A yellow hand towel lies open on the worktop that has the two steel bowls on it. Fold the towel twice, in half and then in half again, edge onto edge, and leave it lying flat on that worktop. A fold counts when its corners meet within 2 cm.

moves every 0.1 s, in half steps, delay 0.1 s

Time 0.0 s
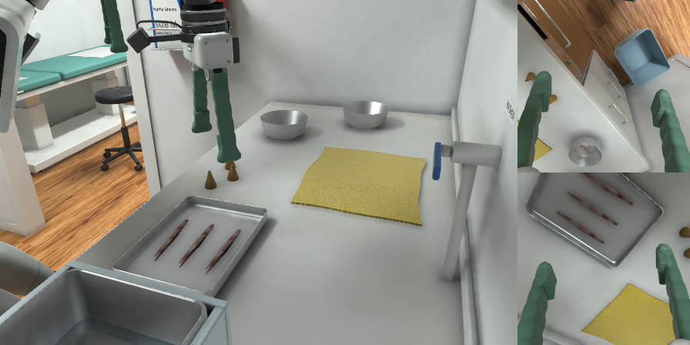C526 R481559403500600500460500592124e445462341 L421533487500600500460500592124e392455555

hold
E490499
E465498
E432496
E403495
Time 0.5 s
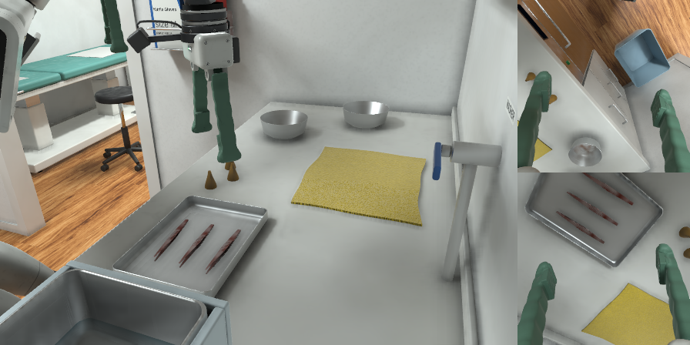C526 R481559403500600500461500592124e445462341 L421533487500600500460500592124e392455555

E389494
E395495
E421496
hold
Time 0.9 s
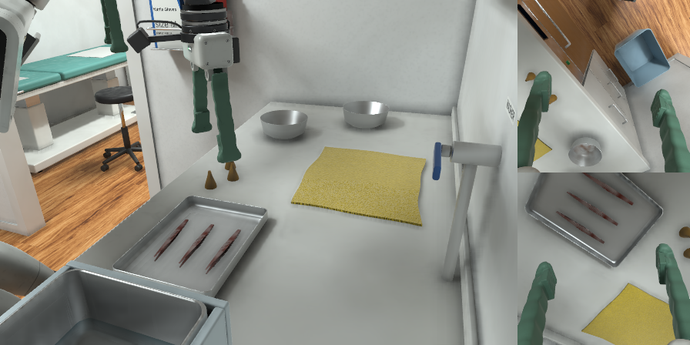C526 R481559403500600500460500592124e445462341 L421533487500600500460500592124e392455555

hold
hold
hold
hold
hold
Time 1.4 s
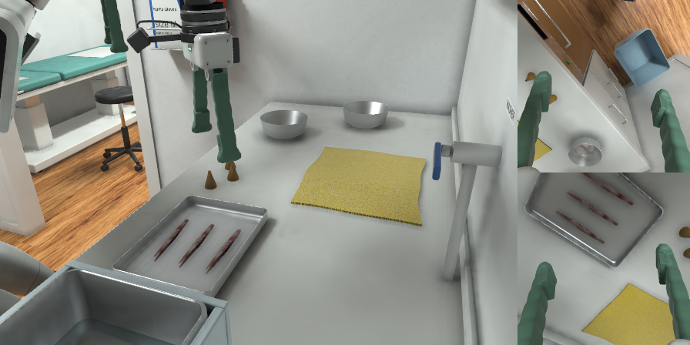C526 R481559403500600500461500592124e445462341 L421533487500600500460500592124e392455555

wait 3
R503498496
R504498494502500499500
R506498493503500496500
R508496489503498496500e488500488
R510494489503498496500e486498489
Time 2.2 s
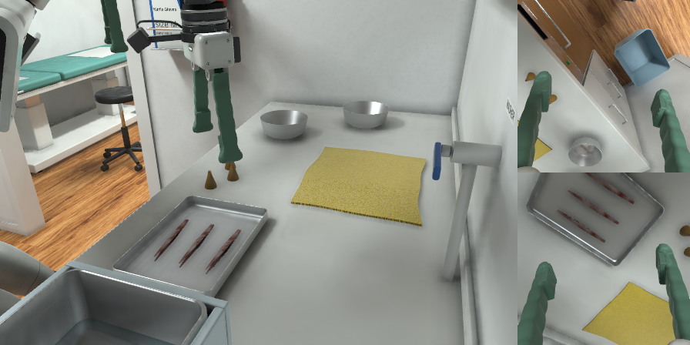C526 R481558402501600501461499592124e444462339 L421533487500600500460500592124e392455555

R511494486503500496500e484500485
R513494485505498496500e484502481
R514494482505498496500e483504477
R515494480506498495500e480506476
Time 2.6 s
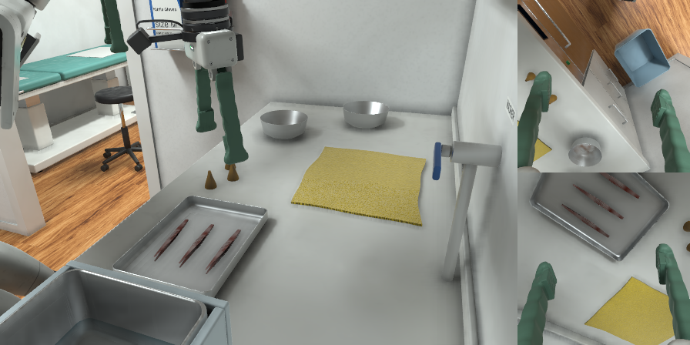C526 R484557400504600504459498591124e441462336 L421533487500600500460500592124e392455555

R514494478506498495500e479508474
R516492477506498493500e477508473
R518494476506498493500e476510472
R518494476507496492500e475512470
